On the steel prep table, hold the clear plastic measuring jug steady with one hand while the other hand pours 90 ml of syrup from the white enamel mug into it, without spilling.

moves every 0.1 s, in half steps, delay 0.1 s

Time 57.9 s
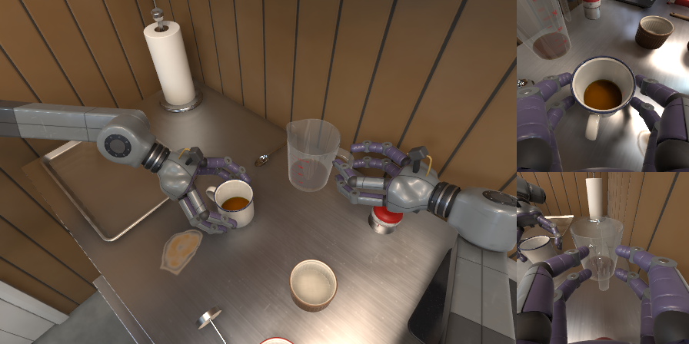C550 R548624357433528569572500570044t522468676i522531676m478531676r478469676e525579232 L483641345576562483477501403104t522562676i522439676m478439676r478561676e328586361

hold
hold
hold
hold
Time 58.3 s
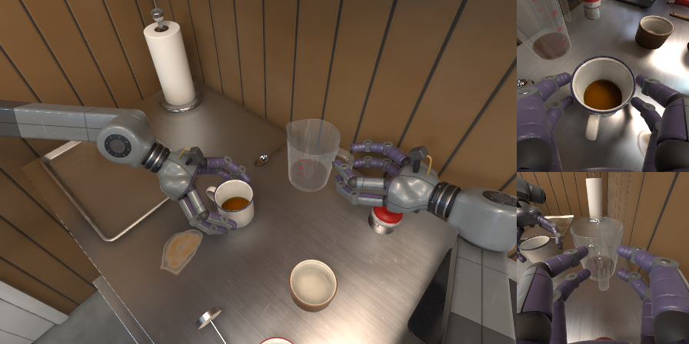C550 R548624357433528569572500570045t522468676i522532676m478532676r478468676e525579232 L483641345576562483477501403105t522562676i522438676m478438676r478562676e328586361

hold
hold
hold
hold
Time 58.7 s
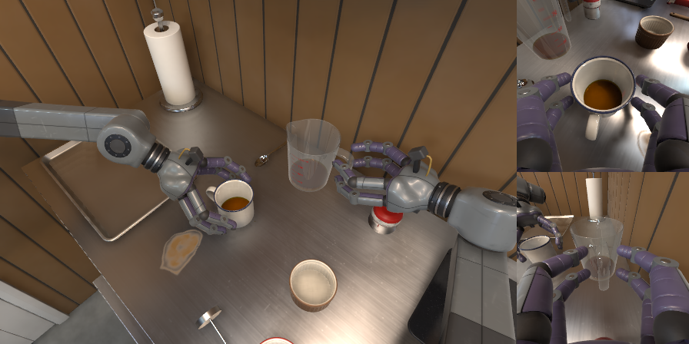C550 R548624357433528569572500569045t522468676i522532676m478532676r478468676e525579232 L483641345576562483477501403105t522562676i522438676m478438676r478562676e328586361

hold
hold
hold
hold
